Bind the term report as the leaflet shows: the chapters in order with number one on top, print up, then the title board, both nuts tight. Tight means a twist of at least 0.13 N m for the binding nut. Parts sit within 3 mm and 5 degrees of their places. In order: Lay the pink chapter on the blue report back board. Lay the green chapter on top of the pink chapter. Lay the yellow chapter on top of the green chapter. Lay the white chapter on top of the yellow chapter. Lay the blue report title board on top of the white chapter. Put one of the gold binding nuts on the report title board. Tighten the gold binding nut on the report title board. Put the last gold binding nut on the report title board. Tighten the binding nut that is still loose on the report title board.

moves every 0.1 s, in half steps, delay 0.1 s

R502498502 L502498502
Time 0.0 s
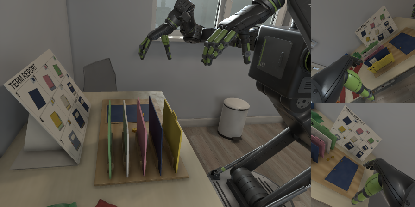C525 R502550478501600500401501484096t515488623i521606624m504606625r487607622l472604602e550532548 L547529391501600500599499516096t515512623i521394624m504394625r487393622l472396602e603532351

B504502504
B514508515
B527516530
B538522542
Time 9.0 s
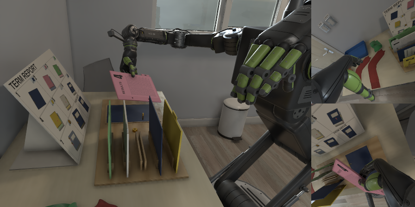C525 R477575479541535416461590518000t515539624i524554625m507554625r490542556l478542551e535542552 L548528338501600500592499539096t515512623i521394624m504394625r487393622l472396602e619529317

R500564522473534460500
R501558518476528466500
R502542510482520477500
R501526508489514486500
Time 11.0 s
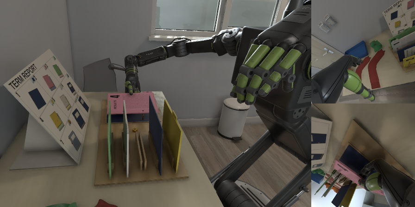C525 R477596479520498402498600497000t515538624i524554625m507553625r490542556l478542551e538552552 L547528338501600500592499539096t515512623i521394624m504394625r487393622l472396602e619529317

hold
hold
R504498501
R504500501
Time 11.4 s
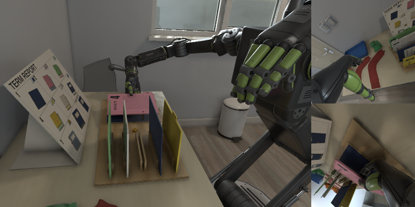C525 R477596479520498402498600497000t515538624i524554625m507553625r490542556l478542551e538552552 L548528338501600500592499539096t515512623i521394624m504394625r487393622l472396602e619529317

R502504500
R502506500
R502504500504500501500
R502500498509500503500
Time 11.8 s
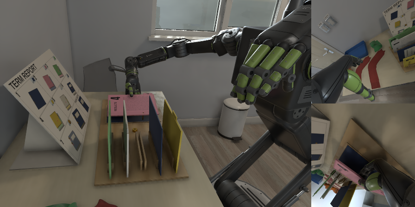C525 R477598479520498402498600498000t515538624i524554625m507553625r490542556l478542551e538552552 L547528338501600500592499539096t515512623i521394624m504394625r487393622l472396602e619529317

R502498498
hold
hold
hold
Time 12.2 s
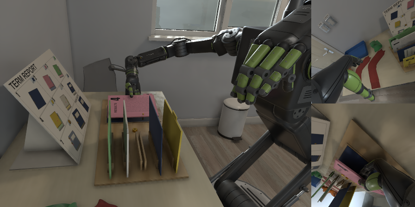C525 R477598479520502402497600501000t515538624i524554625m507553625r490542556l478542551e538552552 L548528338501600500592499539096t515512623i521394624m504394625r487393622l472396602e619529317

R502496500514502502500t500509497i499496498m499496498
R504494499531502505500t499500500i500499500m500499500
R502492502546504506500t500498500i500502500m500502500
R503496504556506507500t500496500i500504500m500504500
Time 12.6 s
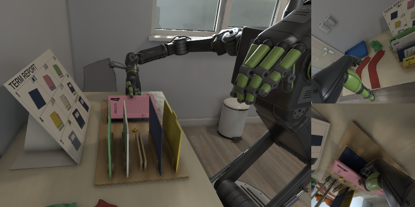C525 R478599479519518403495598517003t515537625i524555625m507554626r490542556l478542551e538549553 L547528338501600500592499539096t515512623i521394624m504394625r487393622l472396602e619529317

R501504504558504508500t500493500i500508500m500509500r500499502l500499501
R501514504555502511500t500495500i500507500m500508499r501497503l500500503e477484482
R501518504550500510500r500499506l500499504
R499516508546500508500t500498500i499504500r500499504
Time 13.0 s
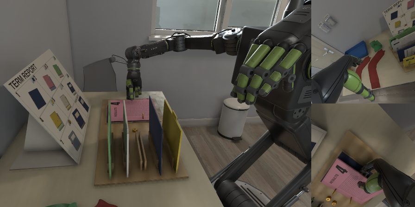C525 R477602481514556419490583555017t515531625i524563625m507563625r490540558l478541553e535545551 L547528338501600500592499539096t515512623i521394624m504394625r487393622l472396602e619529317

R497508521537500506500m499501500r500500503l501498505
R497502531529500505500i500501500r500500502l501498503
R495500531519500505500r500500502l501499503
R496496527512500502500i500499500r500500502
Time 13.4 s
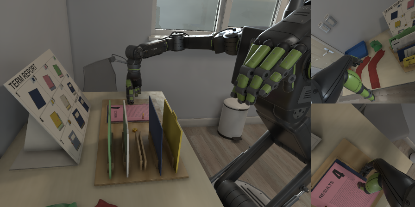C525 R476605486511576436487565575020t515530625i524565625m506564625r490540563l479539558e531544548 L548528337501600500592499539096t515512623i521394624m504394625r487393622l472396602e619529317

R498474527511500502500i500499500r500500502
R498450523511498502500r500500502l500500501
R499432506511490504500
R500424486512478508500
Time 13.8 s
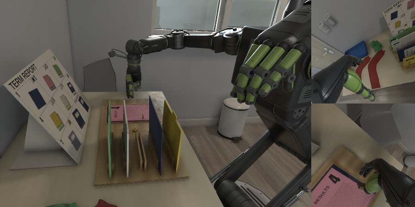C525 R475598492510581443485558580020t515530625i524564625m506565625r490540565l479539559e532541549 L548528338501600500592499539096t515512623i521394624m504394625r487393622l472396602e619529317

R498418466513462514500
R498416454511450518500
R499418443512444520500
R499424435514440522500
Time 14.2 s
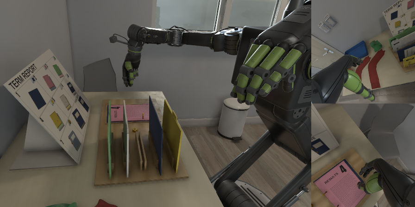C525 R475581484517587454455548575020t515530625i524564625m506565625r490540566l478539560e528537546 L547528337501600500592499539096t515512623i521394624m504394625r487393622l472396602e619529317

R496430417516436526500
R493436400519432527500e459472438
R494442379519426527500
R493446365519424529500
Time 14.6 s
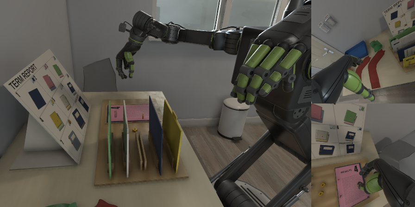C525 R473567466518595475416528547020t515530625i524564625m506565625r490540566l478539560e521532535 L548528338501600500592499539096t515512623i521394624m504394625r487393622l472396602e619529317

R495458363516434526500
R496472367514446522500
R495486373511460516500
R496494379506472511500
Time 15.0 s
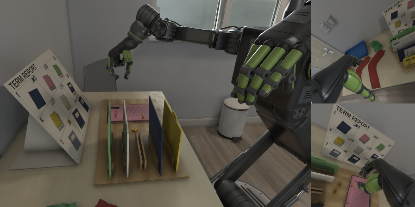C525 R471560437508599494400508505020t515530625i524564625m506565625r490540566l478539560e513527514 L548529337501600500592499539096t515512623i521394624m504394625r487393622l472396602e619529317

R496500379504480510500
R496502379503482508500
R499504387501484506500
R499504399501488506500
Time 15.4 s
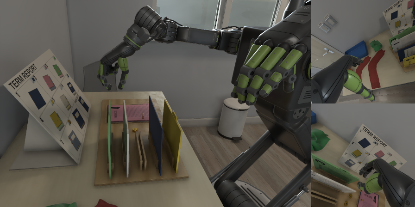C525 R469560410503600499401503488020t515530625i524564625m506565625r490540566l478539560e511524490 L548529337501600500592499539096t515512623i521394624m504394625r487393622l472396602e619529317

R500506419501492506500
R502508441
R502516463
R501522482498500500500
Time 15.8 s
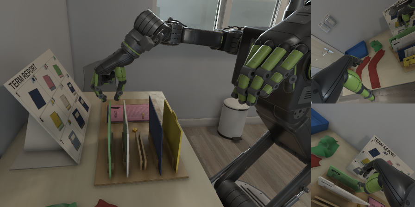C525 R470561393500600501401500483020t515530625i524564625m506565625r490540566l478539560e514524472 L548529337501600500592499539096t515512623i521394624m504394625r487393622l472396602e619529317

R501514494
hold
hold
hold
hold
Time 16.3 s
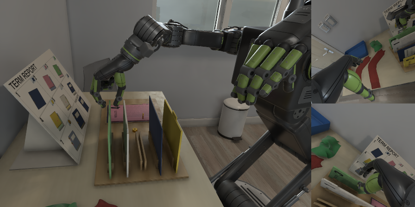C525 R470564391500600500401500483020t515530625i524564625m506565625r490540566l478539560e515525469 L548528337501600500592499539096t515512623i521394624m504394625r487393622l472396602e619529317

R501500504
R499500506
hold
hold
hold
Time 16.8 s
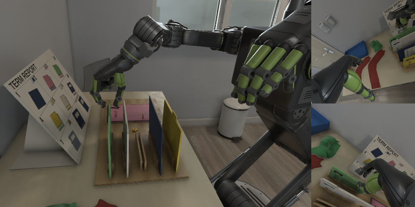C525 R469564392500600500401500483020t515530625i524564625m506565625r490540566l478539560e515525470 L548529337501600500592499539096t515512623i521394624m504394625r487393622l472396602e619529317

R501510504
R499524506
R499538506
R501546504
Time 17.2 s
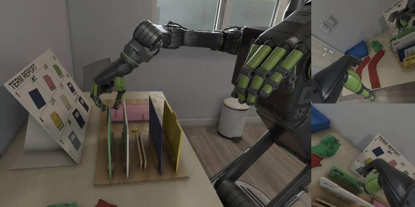C525 R469568392500600500401500483020t515530625i524564625m506565625r490540566l478539560e515527470 L548529337501600500592499539096t515512623i521394624m504394625r487393622l472396602e619529317

R500546502
R500540502t500506499i500495500m500496500
R501522504
Rt500506500i500495500m500496500
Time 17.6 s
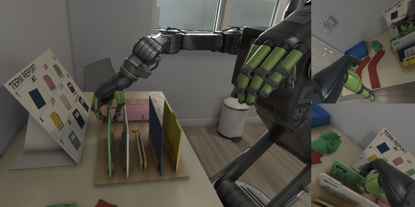C525 R469578392500600500401500483015t515532624i524562625m506563625r490540566l478539560e514531471 L548529337501600500592499539096t515512623i521394624m504394625r487393622l472396602e619529317

Ri500495500m500496500
R502496502t500503500i500495500m500496500
Rt500505500i500495500m500496500
Ri500495500m500496500
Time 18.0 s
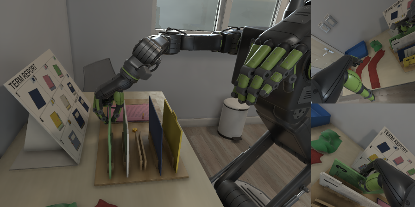C525 R469578392500600500401500483005t515537624i524556626m506558625r490540566l478539560e514532471 L548528337501600500592499539096t515512623i521394624m504394625r487393622l472396602e619529317

Rt500499500i500499500m500496501
R500494502m500495500
R501478504t500506498i499496499m500499499
R501458506t501515496i498493498m500498498r500500498l501500498
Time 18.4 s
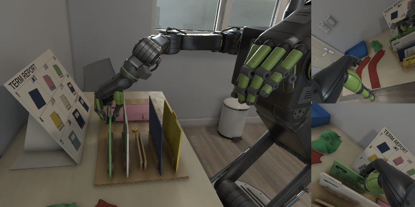C525 R469577392500600500401500483004t515536625i524554626m506554626r490540566l478539560e514532471 L548529337501600500592499539096t515512623i521394624m504394625r487393622l472396602e619529317

R501444508t502520494i498491497m500496497r500500497l501500497
R500444514t502519493i498490496m500493496r500500497
R497454533i498489496r500500497l501500497
R492470558m499493496r500500497
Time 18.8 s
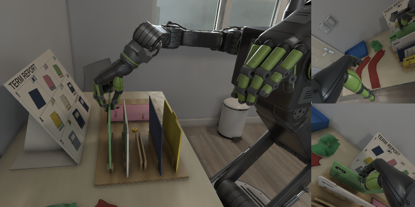C525 R469567394500600500401500483000t515540625i525554626m507555625r490540563l479539557e514527472 L548529337501600500592499539096t515512623i521394624m504394625r487393622l472396602e619529317

R485480590r500500497l501500498e483502582
R481484617m499491496r500500497l500500498e483508604
R481486637
R479484639t503517494r500501498l500500498
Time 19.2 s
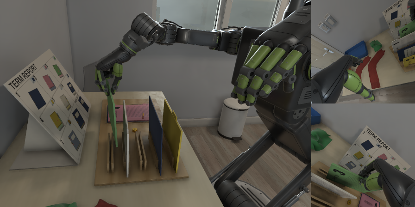C525 R465563415500600500401500483000t514540624i525553626m507556625r490540559l479539554e511526489 L548528337501600500592499539096t515512623i521394624m504394625r487393622l472396602e619529317

R482494633
R487492616500500498500
R491496601494508491500r499501499l500501499
R495500588486516480500
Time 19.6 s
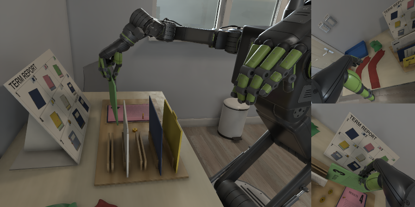C525 R462561442501600499401500484000t515539625i525553626m507555625r490541558l479539553e513527515 L548528337501600500592499539096t515512623i521394624m504394625r487393622l472396602e619529316

R500504583476528466500
R506506582468538453500t504518493r500501499l500501499
R509510580462546445500
R513514575459550440500
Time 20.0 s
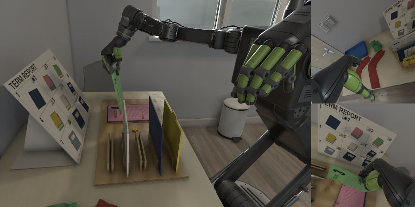C525 R463563459526594476404527504000t515539625i525553626m507555625r490542557l478541551e518529529 L548528337501600500592499539096t515512623i521394624m504394625r487393622l472396602e619529316

R515514566460548442500r500502499l500501499
R516516560462546445500
R519526552465542449500
R520536545467540451500
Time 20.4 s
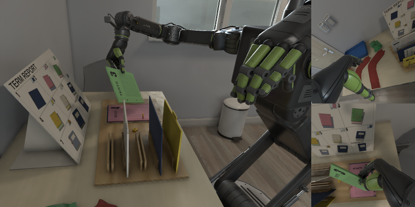C525 R467566471544566439429567521000t515539625i525553626m507555625r490543556l478542550e523534539 L548528338501600500592499539096t515512623i521394624m504394625r487393622l472396602e619529316

R521550541467540451500
R523562541465540451500
R523570539466540453500
R524570534468538455500
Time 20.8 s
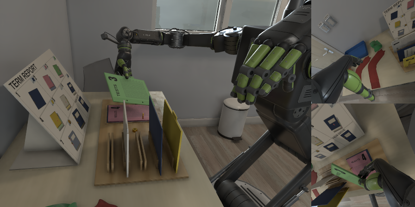C525 R471577479539531413466592517000t515539625i525553626m507555625r490544556l478542550e530540548 L547528338501600500592499539096t515512623i521394624m504394625r487393622l472396602e619529316

R523564529473534460500
R520558523476528467500
R515544516482520477500
R510528509489514484500
